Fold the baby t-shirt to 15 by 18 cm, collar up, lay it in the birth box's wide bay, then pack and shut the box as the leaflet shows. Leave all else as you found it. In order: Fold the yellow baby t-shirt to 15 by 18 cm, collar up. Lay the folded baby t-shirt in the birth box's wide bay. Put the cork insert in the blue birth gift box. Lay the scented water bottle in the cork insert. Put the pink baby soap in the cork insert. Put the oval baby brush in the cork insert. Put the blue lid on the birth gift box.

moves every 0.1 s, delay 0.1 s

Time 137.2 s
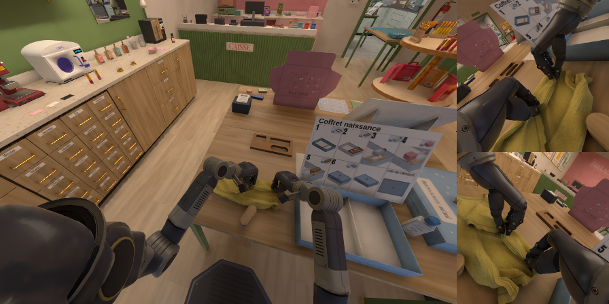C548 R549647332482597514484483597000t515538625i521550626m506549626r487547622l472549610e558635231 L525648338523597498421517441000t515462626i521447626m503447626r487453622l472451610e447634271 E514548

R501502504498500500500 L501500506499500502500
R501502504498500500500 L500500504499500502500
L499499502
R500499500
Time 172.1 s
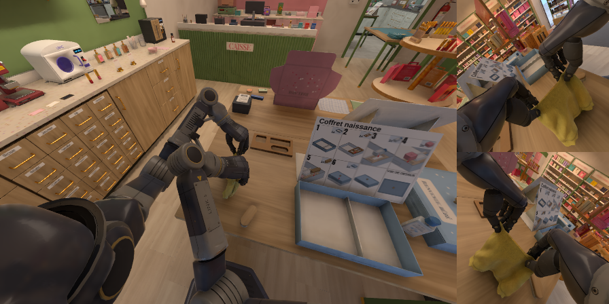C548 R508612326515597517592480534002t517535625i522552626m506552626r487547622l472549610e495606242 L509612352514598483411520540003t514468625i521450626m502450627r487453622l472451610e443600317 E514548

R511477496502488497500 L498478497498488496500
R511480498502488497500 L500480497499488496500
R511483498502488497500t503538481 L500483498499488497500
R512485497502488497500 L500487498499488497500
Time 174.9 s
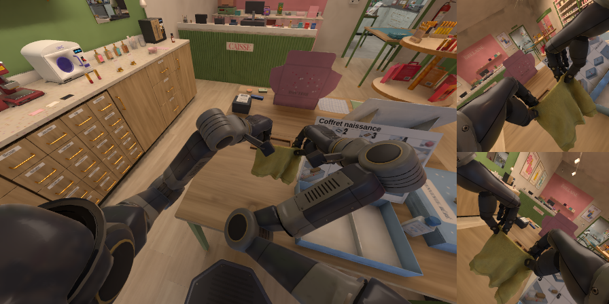C548 R555587333486592537491462592001t519536624i522553626m506551626r487547622l472549610e512600277 L530588341532592522442537428002t509466624i521451625m504447628r487453622l472451610e449612309 E514548

R504499500
R501499499500499500500i496474488 L500499498500499500500
hold
hold
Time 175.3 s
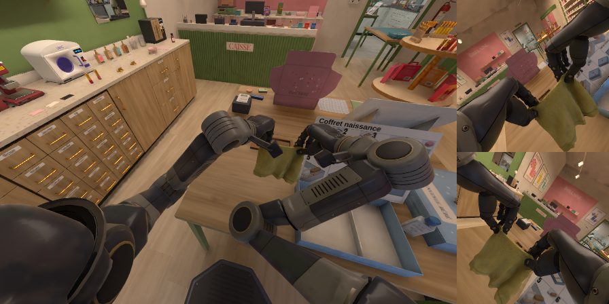C548 R555587333485592536488462592001t519536625i522552626m506551626r487547622l472549610e514599279 L530588340531592524444538426002t509466624i521451625m504446628r487453622l472451610e451611310 E514548

Rm499488494 L500499499
hold
hold
Rt502539481
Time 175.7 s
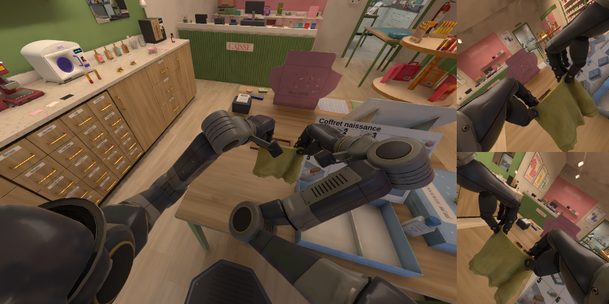C548 R555587333485592536488462592000t518536625i522552626m502549626r487547622l472549610e514599279 L531588340531592524444538426002t509466624i521451625m504446628r487453622l472451610e451611310 E514548

hold
hold
Rt502539480
hold
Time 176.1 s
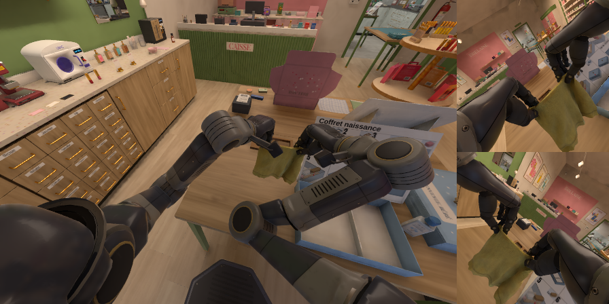C548 R555587333485592536488462592000t518536625i522552626m502550626r487547622l472549610e514599279 L531588340531592524444538426002t509466624i521451625m504446628r487453622l472451610e451611310 E514548

hold
hold
hold
hold
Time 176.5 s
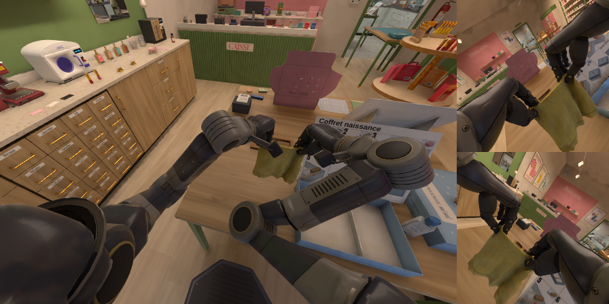C548 R555587333485592536488462592000t518536625i522552626m502550626r487547622l472549610e514599279 L531588340531592524444538426002t509466624i521451625m504446628r487453622l472451610e451611310 E514548

hold
Re507506500
Re519519498
Re529527497
Re533527495
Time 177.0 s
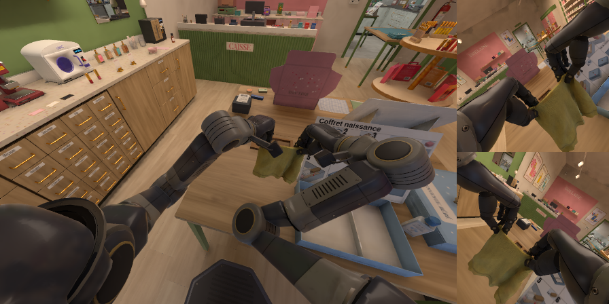C548 R556587333485592536488462592000t518536625i522553626m502550626r487547622l472549610e521606278 L531588340531592524444538426002t509466624i521451625m504446628r487453622l472451610e451611310 E514548

Re533524494
Re533521494
Re534519494
Re534516493
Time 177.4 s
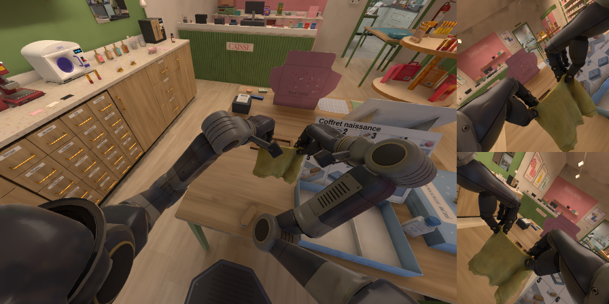C548 R555587333486592536488462592000t518536625i522553626m502550626r487547622l472549610e535616276 L530588340531592524444538426002t509466624i521451625m504446628r487453622l472451610e451611310 E514548

Re533514493
Re533512492
Re532509492
Re531507492
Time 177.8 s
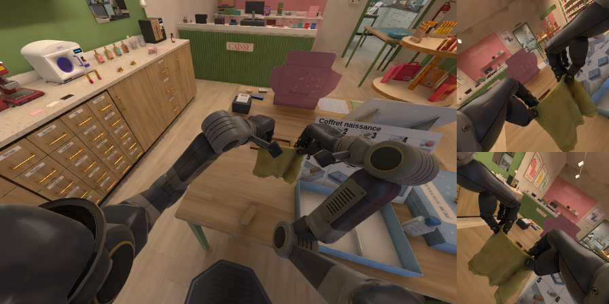C548 R555587333486592536488462592000t518536625i522553626m502550626r487547622l472549610e549621272 L530588340531592524444538426002t509466624i521451625m504446628r487453622l472451610e451611310 E514548

Re531506492
Re531504492
Re530502491
Re530501491
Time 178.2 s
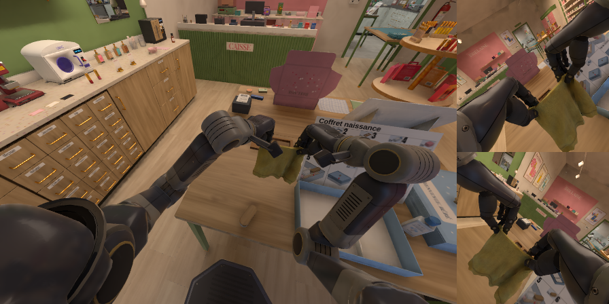C548 R555587333486592536488462592000t518536625i522553626m502549626r487547622l472549610e562623269 L530588340531592524444538426002t509466624i521451625m504446628r487453622l472451610e451611310 E514548

Re530500491
Re531498491
Re531496490
Re531494490
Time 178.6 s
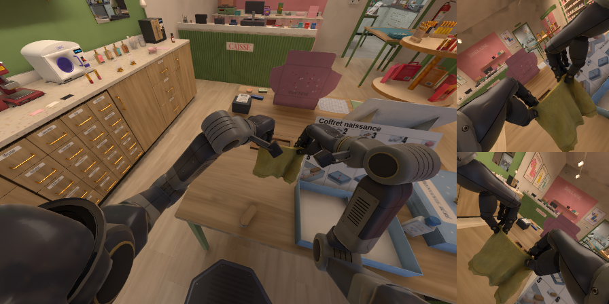C548 R555587333485592536488462592000t518536625i522553626m502549626r487547622l472549610e575622265 L530588340531592524444538426002t509466624i521451625m504446628r487453622l472451610e451611310 E514548

Re531492490
Re532490489
R501499499e531489489 L500499499
R506500499e521493491 L505499499
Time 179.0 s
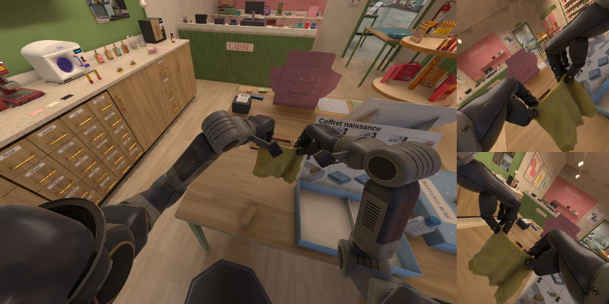C548 R555587333485592536488462592000t518536625i522553626m502549626r487547622l472549610e588618261 L530588340531592524444538426002t509466624i521451625m504446628r487453622l472451610e451611310 E514548

R512499499e510497493 L512498499
R521498500 L521497498
R527497499500501500500 L527496498
R530497498 L530496498
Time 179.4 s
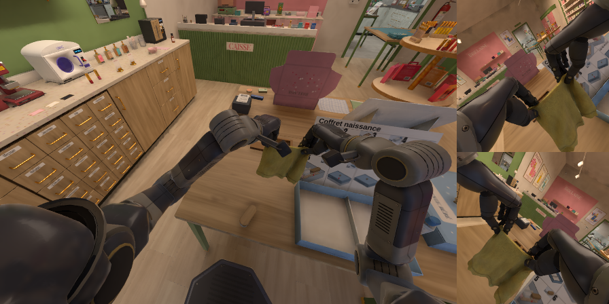C548 R562587333485592536489462592000t518536625i522553626m502549626r487547622l472549610e592617257 L538587340531592524444538426002t509466624i521451625m504446628r487453622l472451610e457608312 E514548

R531497498 L530497497
R532498499499500500500 L530498497
R532498499 L529499498e518488505
R532499498 L531500497
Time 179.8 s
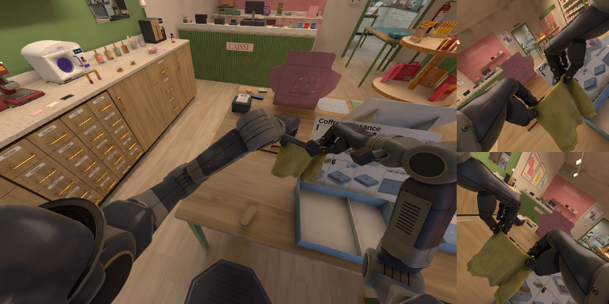C548 R576586333485592535489463592000t518536625i522553626m502549626r487547622l472549610e596616255 L551586339531592523444537426002t509466624i521451625m504446628r487453622l472451610e466603315 E514548

R532500496 L532501497
R532501495 L529500498
R529501495 L518500498
R517500497
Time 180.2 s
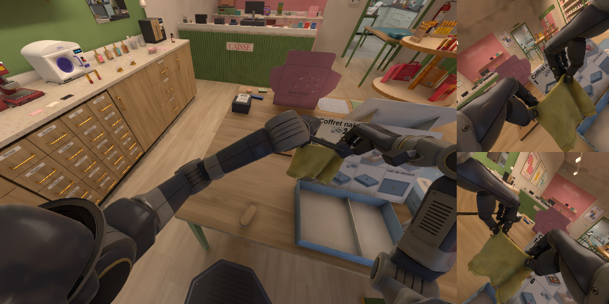C548 R590587332485592535489463592000t518536625i522553626m502549626r487547622l472549610e598615251 L565586339530592523444537426002t509466624i521451625m504446628r487453622l472451610e474599314 E514548

hold
Lt510462482
hold
hold
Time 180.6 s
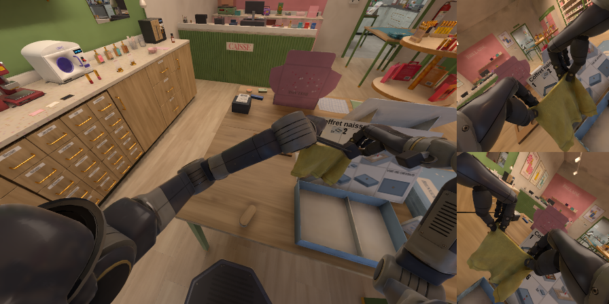C548 R593587331485592535489463592000t519536625i522553626m502549626r487547622l472549610e598615251 L566586338531592524444538426002t509466624i521451625m504446628r487453622l472451610e474599314 E514548

hold
hold
hold
hold
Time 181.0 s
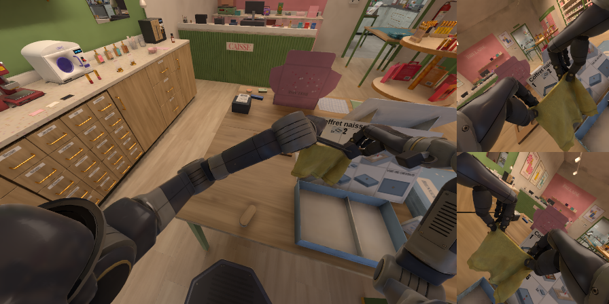C548 R593587331485592535489463592000t519536625i522553626m502549626r487547622l472549610e598615251 L566586338531592524444538427002t509466624i521451625m504446628r487453622l472451610e474599314 E514548

hold
hold
hold
hold
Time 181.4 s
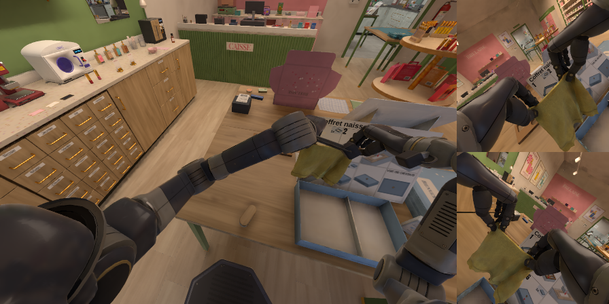C548 R593587331485592535489463592000t519536625i522553626m502549626r487547622l472549610e598615251 L566586338531592524444538427002t509466624i521451625m504446628r487453622l472451610e474599314 E514548

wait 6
R505499499 L502499500499500500500
R511499498 L508499498
R517499497 L515499498
R521499497501500501500 L519500499500500500500
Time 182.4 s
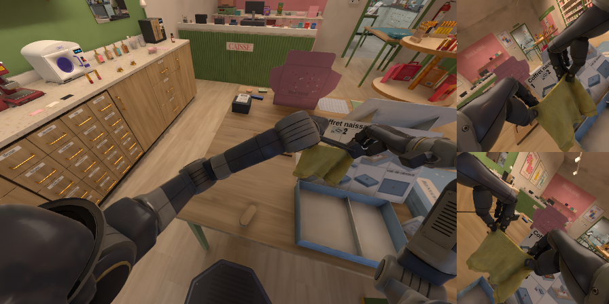C548 R596587331485592535489463592000t519536625i522553626m502549626r487547622l472549610e599614251 L569586338531592523444537426002t509466624i521451625m504446628r487453622l472451610e478597314 E514548

R522500497 L520501498
R521500497 L519502498499500499500
R518500497e507495496 L517503499
R515501498e506495496 L515504501
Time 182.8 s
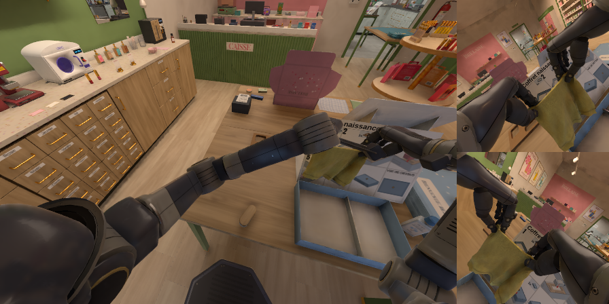C548 R605587330484592536489462592000t519536625i522553626m502549626r487547622l472549610e601613249 L579587337532592522444537426002t509466624i521451625m504446628r487453622l472451610e484595312 E514548

R514504499 L513507501
R512507500 L511510501
R510512500 L509514501
R508516500 L506516501
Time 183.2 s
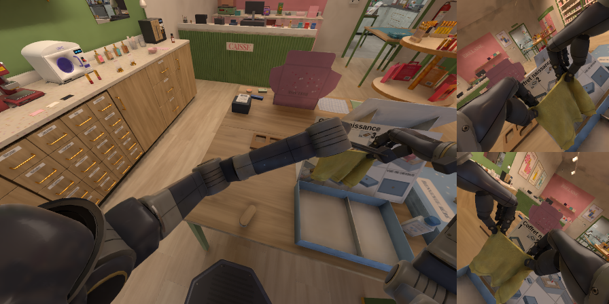C548 R612590330484592536489462592000t518536625i522553626m502549626r487547622l472549610e601614247 L586591337532592522444537426002t509466624i521451625m504446628r487453622l472451610e487595311 E514548

R505515500 L503514501
R503511500 L500510500
Le497500502
R499501499
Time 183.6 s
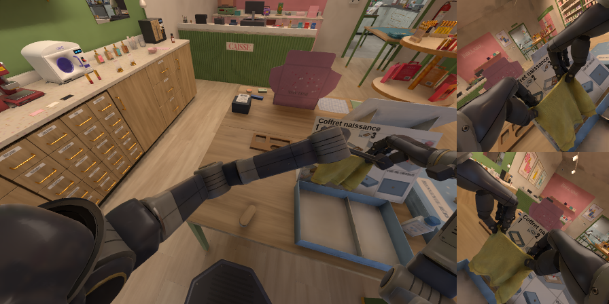C548 R614596330484592536489462592000t518536625i522553626m502549626r487547622l472549610e599616246 L588597337532592522444537426002t509466624i521451625m504446628r487453622l472451610e486596310 E514548

hold
hold
hold
hold
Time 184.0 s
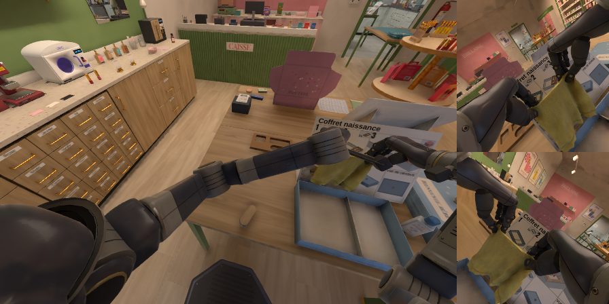C548 R614596330484592536489462592000t518536625i522553626m502549626r487547622l472549610e599616246 L588596337532592522444537426002t509466624i521451625m504446628r487453622l472451610e486596310 E514548

L497500501
hold
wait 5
L497500500
R499502500 L497502500
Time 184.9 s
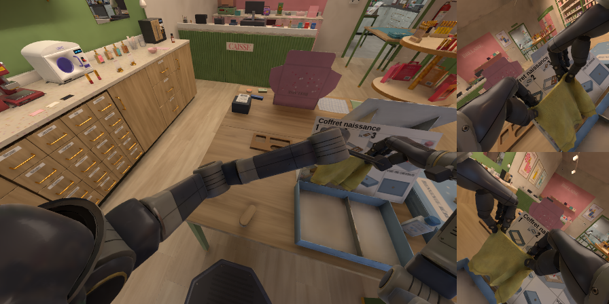C548 R614596330484592536489462592000t518536625i522553626m502549626r487547622l472549610e599616246 L588597337532592522444537426002t509466624i521451625m504446628r487453622l472451610e486596310 E514548

R499504500 L498504500
R499504500 L498505501
R499504500 L498505501
R498505500499500500500 L497506501
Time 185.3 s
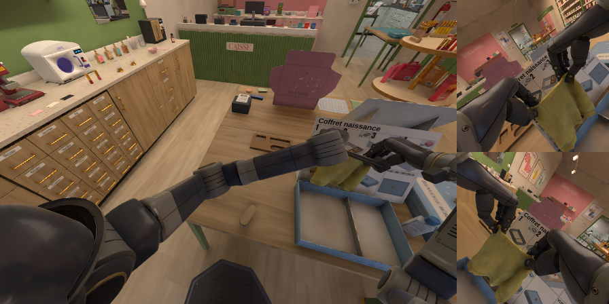C548 R614598331484592536489462592000t518536625i522553626m502549626r487547622l472549610e598617245 L588599338532592522444537426002t509466624i521451625m504446628r487453622l472451610e486597310 E514548

R498505500 L497506500
R499505500 L497506500500501500500
R499505500 L498505500
R499505500 L498505500
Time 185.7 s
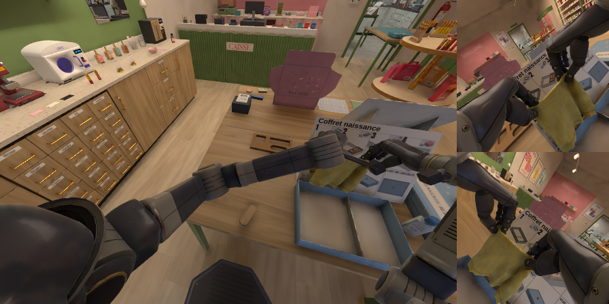C548 R614601331484592535489463592000t518536625i522553626m502549626r487547622l472549610e597618245 L589601338532592522443537427002t509466624i521451625m504446628r487453622l472451610e485598309 E514548

R498505500 L498506500
R498505499 L498506500
R498504499 L497505500
R499504499 L497505500
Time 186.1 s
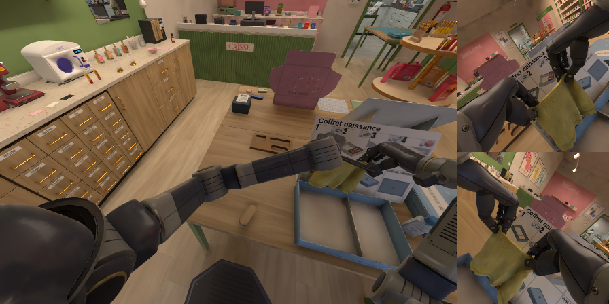C548 R614603331484592535489463592000t518536625i522553626m502549626r487547622l472549610e596619244 L589604338532592522443537427002t509466624i521451625m504446628r487453622l472451610e485599309 E514548

R498505500 L497505500
R498505499 L497506500
R498504499 L497506500
R499504499 L497505500
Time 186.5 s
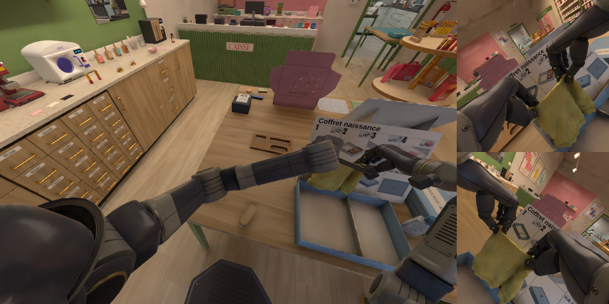C548 R614606331484592535490463592000t518536625i522553626m502549626r487547622l472549610e594620244 L589606338532592522443537427002t509466624i521451625m504446628r487453622l472451610e484601308 E514548

R499505499 L498505500
R499505499 L498505500
R499505498 L497505499
R498504498 L497505498
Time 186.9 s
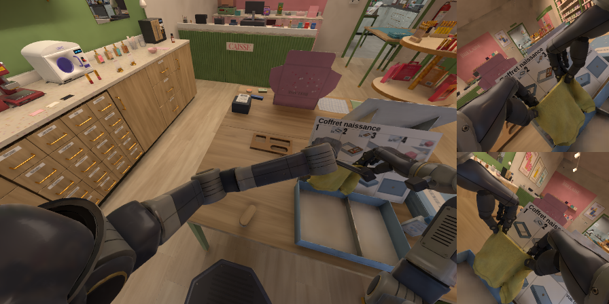C548 R614608331484592535490463592000t518536625i522553626m502549626r487547622l472549610e593622243 L589609338532592521443537427002t509466624i521451625m504446628r487453622l472451610e484602308 E514548

R498504498 L497505498
R499504498 L497505498
R499505497 L497505498
R499505497 L497504498
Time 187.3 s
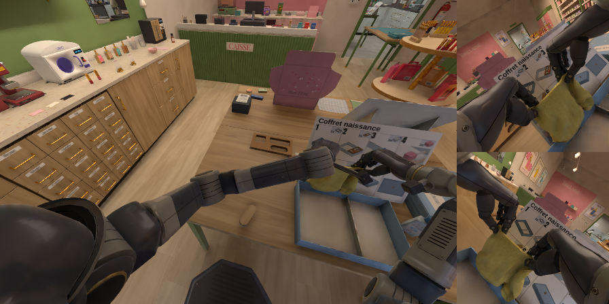C548 R614611330484592535489463592000t518536625i522553626m502549626r487547622l472549610e591623242 L588611337532592522443537427002t509466624i521451625m504446628r487453622l472451610e483603307 E514548

R499504498 L497504498
R499504498 L497504498
R499505497 L497504497
R499504496 L497504496
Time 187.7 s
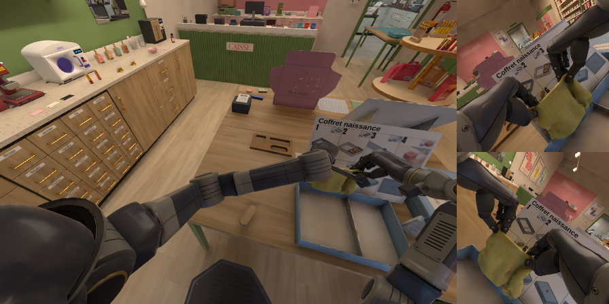C548 R614613329484592535489463592000t518536625i522553626m502549626r487547622l472549610e590624241 L588613336532592521443537427002t509466624i521451625m504446628r487453622l472451610e482605306 E514548

R498504496 L497504496
R498504496 L497504496
R498503496 L497504496
R498503496 L497503496
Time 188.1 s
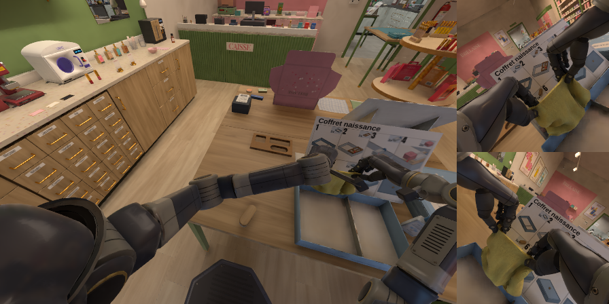C548 R613615328484592535490463592000t518536625i522553626m502549626r487547622l472549610e588625240 L587615335532592522443537427002t509466624i521451625m504446628r487453622l472451610e481606305 E514548

R498503495 L497503495
R498502494 L497502495
R498501494 L497501494
R498500494499500500500 L496501494
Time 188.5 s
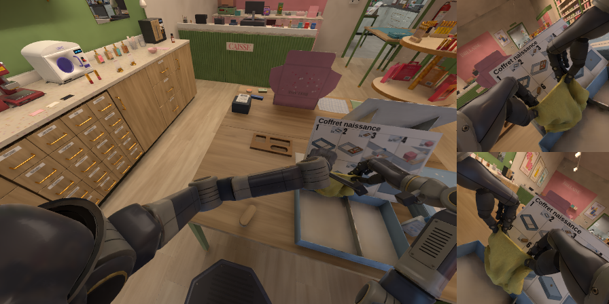C548 R613617326484592535489463592000t518536625i522553626m502549626r487547622l472549610e586626239 L587617333532592522443537427002t509466624i521451625m504446628r487453622l472451610e481607304 E514548

R498500494 L496501494
R498500494 L496500495500500501500
R497500494 L497500495499500501500
R497500494 L497501494e500498502
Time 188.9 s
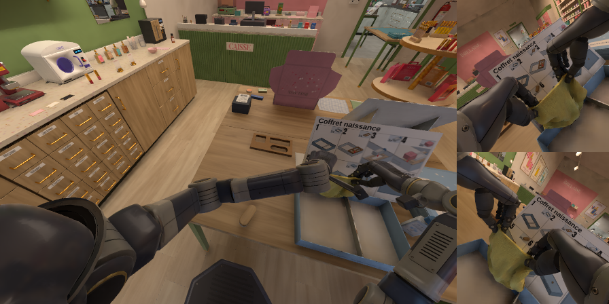C548 R612617324484592535490464593000t518536625i522553626m502549626r487547622l472549610e585627238 L586617331532593521443536426002t509466624i521451625m504446628r487453622l472451610e481608304 E514548

R498501494499500500500 L496501494
R498501494 L496500494
R498500494499500499500 L496501495
R498500493 L497501495499500501500
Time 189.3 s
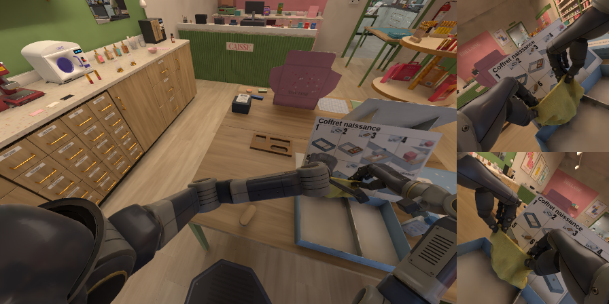C548 R611618322484593533489465593000t518536625i522553626m502549626r487547622l472549610e584628237 L585618328532593521443536426002t509466624i521451625m504446628r487453622l472451610e480609304 E514548

R498500493 L497501495
R498500494499500500500 L497500494
R498500494 L496501494
R498500494 L496501495499500501500
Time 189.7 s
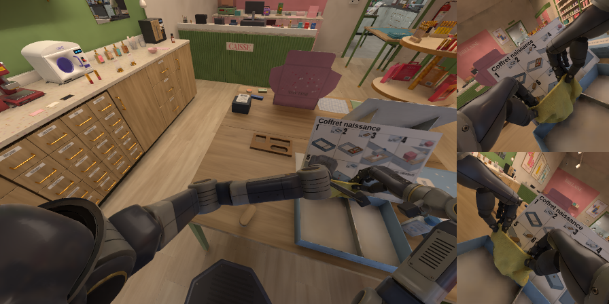C548 R611619319485593532489466593000t518536625i522553626m502549626r487547622l472549610e583628236 L585619326531593520443535426002t509466624i521451625m504446628r487453622l472451610e480609303 E514548

R498499494 L496501495
R498500494499500500500 L497500495
R498500493 L497501494
R498501493 L496501494
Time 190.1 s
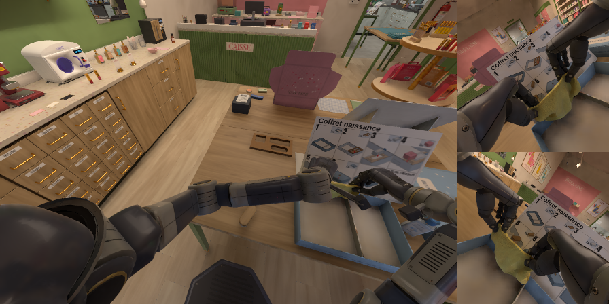C548 R610619317484594532490467594000t518536625i522553626m502549626r487547622l472549610e582629235 L584619324530593519442534426002t509466624i521451625m504446628r487453622l472451610e480610303 E514548

R498501494499500500500 L496501494499500501500
R498500494 L496501495
R498500494 L497501495
R498501494499500499500 L496501495
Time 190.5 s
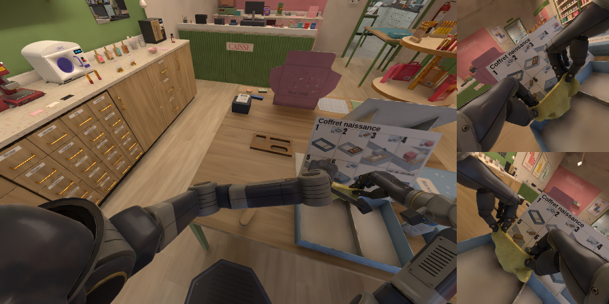C548 R610620315484594531490467594000t518536625i522553626m502549626r487547622l472549610e581630234 L584620322529594518442533425002t509466624i521451625m504446628r487453622l472451610e480611302 E514548

R499501494 L496501494499500501500
R498501494 L496501495
R498501494499500500500 L497501495
R498500494 L497501495499500500500
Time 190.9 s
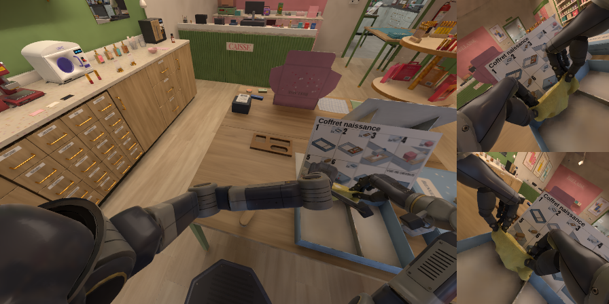C548 R609621312485594530489469594000t518536625i522553626m502549626r487547622l472549610e579630234 L583621320529594518442532425002t509466624i521451625m504446628r487453622l472451610e480611301 E514548

R498500494499500500500 L497502495
R498501493 L496502495499500501500
R498501493499500500500 L496502494
R498500494 L497502494499500501500
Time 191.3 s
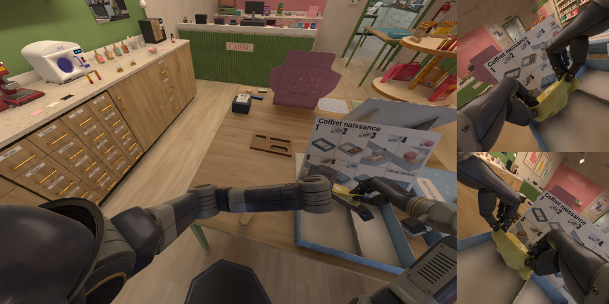C548 R608622310484595528489470595000t518536625i522553626m502549626r487547622l472549610e578631233 L582622318528595516442530425002t509466624i521451625m504446628r487453622l472451610e480612301 E514548

R498500494499500499500 L497502494
R498501494498500499500 L497502495499500501500
R498501494 L497502494499500501500
R497501494499500500500 L497501494499500501500
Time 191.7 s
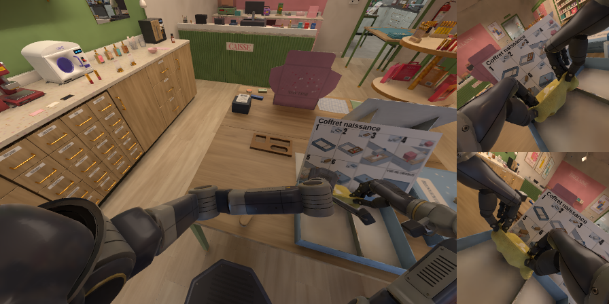C548 R608623308485595527489472595000t518536625i522553626m502549626r487547622l472549610e577631232 L582623315527595515441529424002t509466624i521451625m504446628r487453622l472451610e480612300 E514548

R497501495499500500500 L496501494499500501500
R498501495 L496501495
R497501494499500500500 L497502495499500501500
R497501494498500500500 L497502494
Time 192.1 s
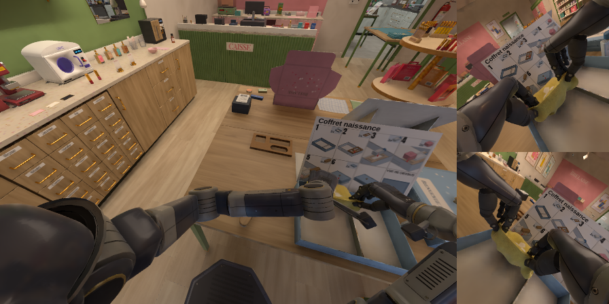C548 R607624306485596526490473596000t518536625i522553626m502549626r487547622l472549610e575632232 L581624313526596514441527424002t509466624i521451625m504446628r487453622l472451610e480613299 E514548

R498501494 L497502494499500501500
R498502495 L497502494498500501500
R497502495498500499500 L497502495
R498501495 L496502495499500501500
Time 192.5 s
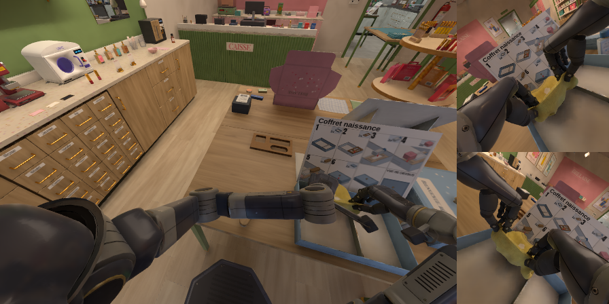C548 R606625304485596523490475596000t518536625i522553626m502549626r487547622l472549610e574632231 L581625311525596512441525423002t509466624i521451625m504446628r487453622l472451610e480613299 E514548

R498501495 L496502494499500501500
R498502495498500500500 L497502494498500501500
R498502494e502500496 L497502494
R498501495498499500500 L496502495499500501500
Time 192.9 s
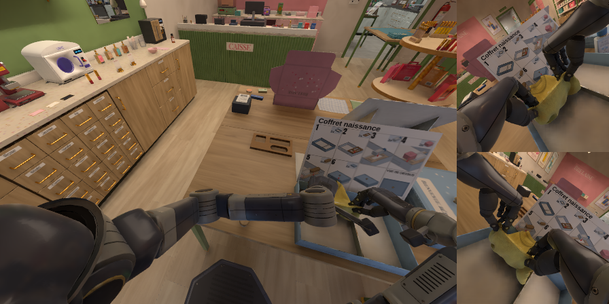C548 R606626302486597521490477597000t518536625i522553626m502549626r487547622l472549610e574632230 L580626309524597511441523423002t509466624i521451625m504446628r487453622l472451610e481614298 E514548

R498501495 L496502494499500501500
R497502495499500499500 L497502495498500501500
R498502495498500499500 L497502495498500501500
R498502495498500500500 L496502495499500502500e500498502
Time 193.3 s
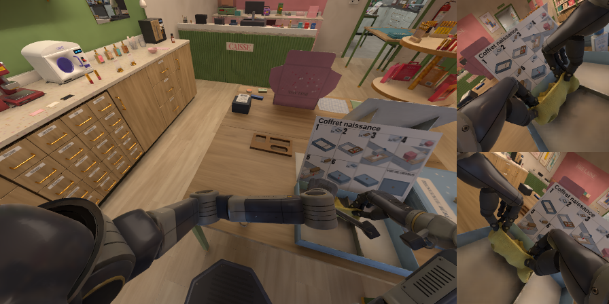C548 R605627300486597519489480597000t518536625i522553626m502549626r487547622l472549610e573633229 L579627307522597508440521422002t509466624i521451625m504446628r487453622l472451610e481614297 E514548

R498502495498500500500 L496503495499500502500
R498502494498500499500 L497503495498500501500
R498502494498500499500 L497503495498500501500
R498502495498500500500 L497502495498500501500
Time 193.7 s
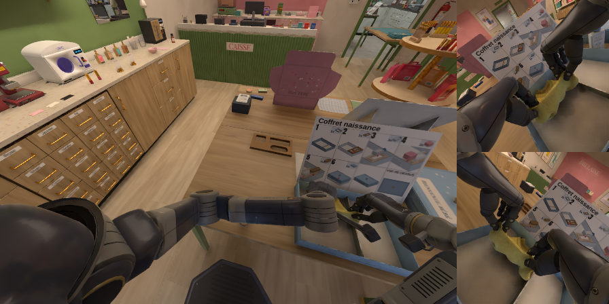C548 R604629298486598516489482598000t518536625i522553626m502549626r487547622l472549610e572633229 L578629305520598507440518422002t509466624i521451625m504446628r487453622l472451610e481614297 E514548

R498502495498500500500 L497502495498500501500
R498503495498500500500 L497502495498500502500
R498503495498500499500 L497503495
R498502495497500499500 L497503495499500501500
